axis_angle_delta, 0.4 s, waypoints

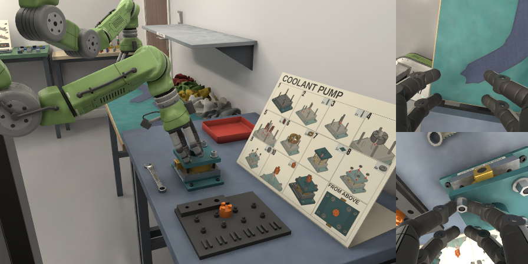R 466 -102 93, 37 -5 -93, 13 99 0, 10, tips 19 -12 148, 18 13 147, -18 10 147, -18 -11 146. L 296 561 171, 0 0 -100, 92 39 0, 55, tips 19 35 146, 18 -36 146, -18 -35 147, -18 35 146. Base. Camera 369 -899 481, 13 92 -38, 99 -14 -1

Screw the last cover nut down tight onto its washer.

right position: -0.1 -0.2 -0.1; rotation: -0.01 0.01 -1.00 7.3; gripper: 0.7; thumb: 0.0 0.4 -0.2; index: 0.0 -0.5 -0.3; middle: 0.0 -0.9 -0.2; ring: 0.0 0.8 -0.2
left position: 0.0 0.0 0.0; thumb: 0.0 0.0 0.0; index: 0.0 -0.1 0.0; middle: 0.0 0.0 0.0; ring: 0.0 0.0 0.0
base: 0.0 0.0 0.0
